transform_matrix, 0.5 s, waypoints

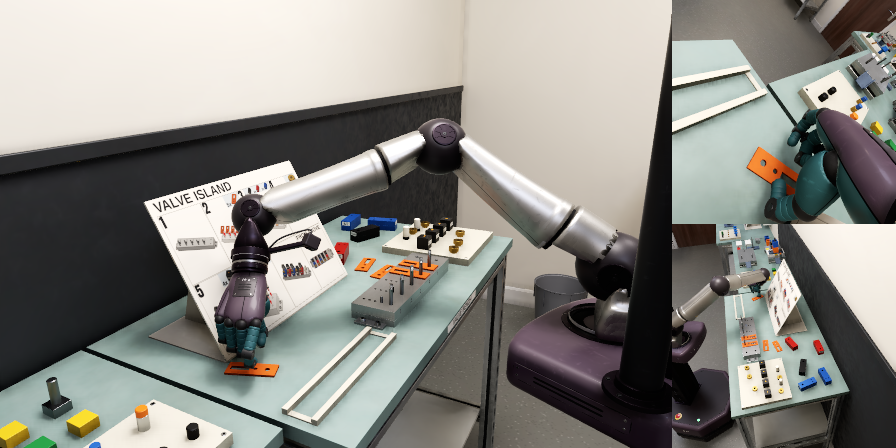R 369 505 26, -1 0 -100, -75 66 1, 27, tips 16 18 106, 16 76 107, 7 43 75, -10 40 66, -22 39 59. Base. Camera -300 829 472, 77 -57 -29, -60 -80 -3
matrix: -0.664 -0.748 -0.009 0.369 -0.748 0.664 -0.002 0.505 0.008 0.005 -1.000 0.026; gripper: 0.027; thumb: 0.016 0.018 0.106; index: 0.016 0.076 0.107; middle: 0.007 0.043 0.075; ring: -0.010 0.040 0.066; little: -0.022 0.039 0.059
base: 0.000 0.000 0.000

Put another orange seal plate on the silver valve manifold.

matrix: -0.704 -0.710 0.001 0.372 -0.710 0.704 0.001 0.505 -0.001 0.000 -1.000 -0.005; ring: -0.010 0.040 0.067; little: -0.021 0.039 0.059
